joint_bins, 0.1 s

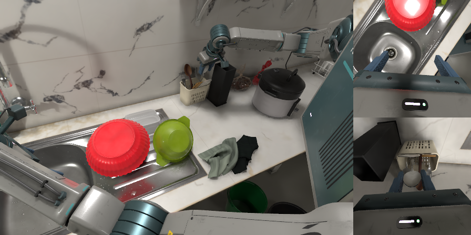R joints -8 68 115 -136 90 -118, 450 -570 1014, 18 -34 -92, 64 75 -15, 39. L joints 52 -2 56 29 -112 87, 733 124 1031, -12 -46 -88, -97 26 0, 110. Torso joints 860. Camera 344 347 1523, 17 -72 -67, -95 -31 9

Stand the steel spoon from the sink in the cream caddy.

128 127 126 128 127 127 81 128 128 128 128 128 128 255 128
